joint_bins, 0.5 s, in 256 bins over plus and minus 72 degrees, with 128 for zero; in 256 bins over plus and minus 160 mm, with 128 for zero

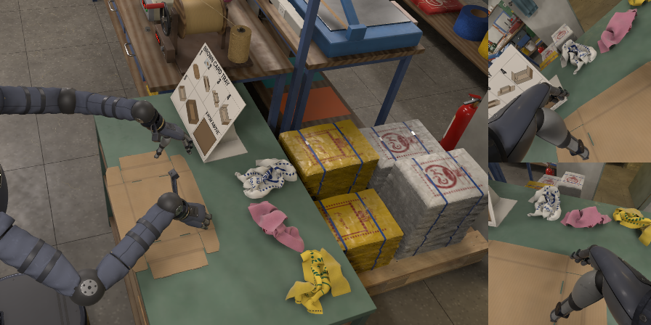R joints 51 34 -47 84 53 -69 54, 644 -159 959, -11 45 -88, 97 -16 -20, 96, tips 15 -12 123, 21 106 124, 4 106 125, -13 107 122, -28 104 102. L joints 63 20 -56 80 34 -82 45, 668 94 998, -4 0 -100, -100 1 4, 96, tips 15 12 123, 21 -106 124, 4 -106 125, -13 -107 122, -28 -104 102. Torso joints 751. Base. Camera 313 -1116 2270, 33 62 -72, 93 -36 11

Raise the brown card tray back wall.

145 117 105 119 113 123 121 255 128 128 128 128 128 128 128 128 128 128 128 128 128 128 128 128 128 128 128 128 128 128 255 128 128 128 128 128 128 128 128 128 128 128 128 128 128 128 128 128 128 128
